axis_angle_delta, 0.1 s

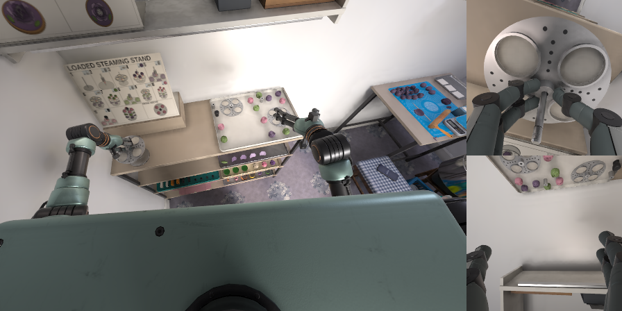R 500 -269 1199, 91 0 -42, 0 100 0, 126, tips 0 -75 146, 12 74 147, -12 74 147. L 532 508 964, 30 1 -96, -37 92 -11, 13, tips 0 18 145, 12 -12 145, -12 -12 145. Base. Camera 115 -3 1658, 43 -3 -90, -7 -100 0

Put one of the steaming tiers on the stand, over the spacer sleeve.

right position: 0.0 0.0 0.0
left position: 0.0 0.1 -0.5; rotation: -0.08 -1.00 0.00 3.4; gripper: 0.0; thumb: 0.0 -1.6 -0.7; index: 0.0 1.7 -0.8; middle: 0.0 0.8 -0.3
base: 0.0 0.0 0.0
